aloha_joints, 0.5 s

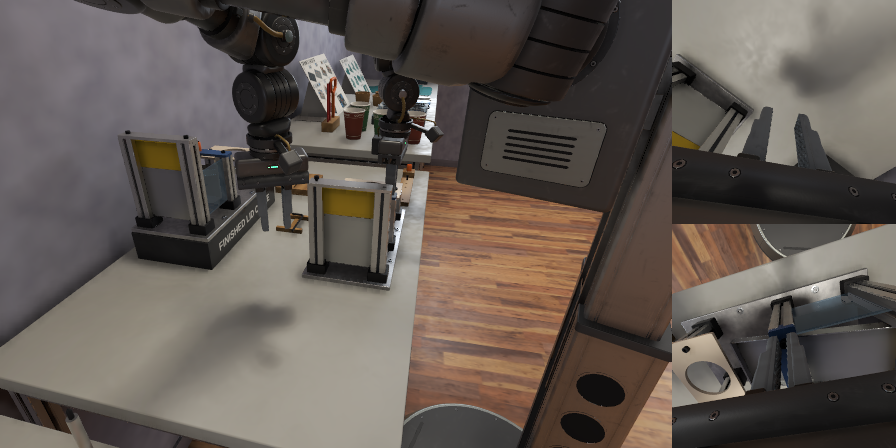R joints 99 6 -112 133 -68 -8 -161, 332 -85 962, 0 0 -100, -26 97 0, 9. L joints 104 31 -115 129 -69 -1 141, 410 216 989, 0 0 -100, 69 72 0, 26. Torso joints 804. Base. Camera 14 666 1301, 46 -75 -47, -85 -53 1
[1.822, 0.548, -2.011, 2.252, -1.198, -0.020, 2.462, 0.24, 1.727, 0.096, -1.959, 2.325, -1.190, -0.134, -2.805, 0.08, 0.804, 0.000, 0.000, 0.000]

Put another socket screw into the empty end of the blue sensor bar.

[1.822, 0.548, -2.011, 2.252, -1.198, -0.019, 2.462, 0.24, 1.723, 0.099, -1.954, 2.323, -1.196, -0.133, -1.611, 0.00, 0.804, 0.000, 0.000, 0.000]
